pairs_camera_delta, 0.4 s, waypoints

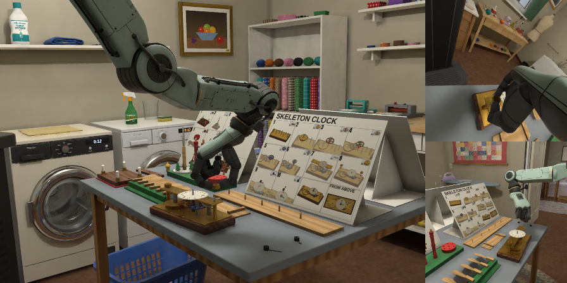R 8 123 1140, 3 99 16, -100 2 7, 7, tips 22 37 128, 24 73 130, 8 53 76, -13 51 68. Base. Camera 415, -3 -99 -16

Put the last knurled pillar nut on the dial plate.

position x=-5 y=+15 z=+7 rotation rx=-0.6 ry=-13.3 rz=-1.9 grip=-7 thumb thumb_x=+1 thumb_y=+5 thumb_z=-2 index index_x=+1 index_y=-5 index_z=-3 middle middle_x=+0 middle_y=+0 middle_z=+0 ring ring_x=+0 ring_y=+0 ring_z=+0 | base forward=+0 left=+0 turn_left=+0.0
